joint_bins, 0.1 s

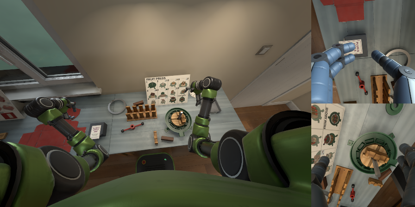R joints 20 10 117 27 -95 143, 523 -327 289, 1 -2 -100, -89 -45 0, 124, tips 0 -71 145, 12 70 147, -12 70 146. L joints 42 13 118 25 -96 135, 457 519 315, 3 17 -99, 99 -17 0, 29, tips 0 24 145, 12 -23 146, -12 -22 147. Torso joints 740. Base. Head -6 59. Camera 101 -6 950, 51 -5 -86, -10 -99 0

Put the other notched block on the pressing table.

132 123 128 133 131 136 252 128 128 128 128 128 128 128 128 128 128 128 128 128 128 128 58 128 128 128 128 128 128 128 128 128 128 128 128 128 128 128
